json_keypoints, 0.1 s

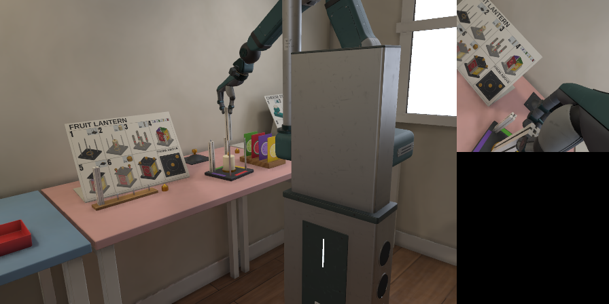R 17 537 280, -2 0 -100, -3 100 0, 15, tips 15 29 125, 21 58 126, 4 59 125. Base. Camera -881 -428 437, 66 71 -24, 72 -69 -4
{"arm": {"points": [19.3, 537.4, 399.6, 17.7, 519.5, 279.7, 16.8, 554.2, 279.5], "thumb": [15.1, 29.1, 124.6], "index": [20.8, 58.1, 126.2], "middle": [4.2, 59.4, 125.4]}, "base": [0.0, 0.0, 0.000]}

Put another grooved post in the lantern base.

{"arm": {"points": [18.2, 537.3, 394.4, 16.6, 526.7, 274.5, 16.0, 546.9, 274.4], "thumb": [16.1, 35.0, 123.4], "index": [21.2, 53.7, 124.6], "middle": [4.3, 58.2, 124.8]}}
